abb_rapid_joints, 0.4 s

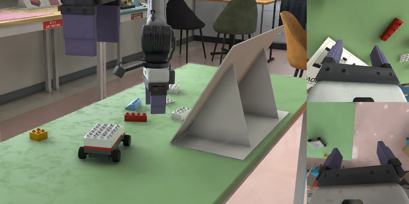R joints 27 61 -17 123 74 -114 41, 401 -382 1044, 0 0 -100, 0 -100 0, 94. L joints 63 45 -110 111 55 -63 -81, 371 203 776, 0 -1 -100, -35 94 0, 76. Torso joints 393. Base. Camera 602 -986 1151, -19 94 -29, 98 20 2
T_ROB_R: MoveAbsJ [27.0,60.6,-17.4,123.0,73.6,-114.0,40.8], vmax, fine, tool0;
T_ROB_R: g_MoveTo 94.0;
T_ROB_L: MoveAbsJ [62.9,44.6,-109.9,111.1,54.8,-63.1,-80.8], vmax, fine, tool0;
T_ROB_L: g_MoveTo 75.6;
Set_torso [392.8];
Set_base [0.0,0.0,0.0];

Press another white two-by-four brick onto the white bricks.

T_ROB_L: MoveAbsJ [68.5,51.2,-116.2,103.1,62.1,-53.2,-124.3], vmax, fine, tool0;
Set_base [0.0,-0.2,0.0];
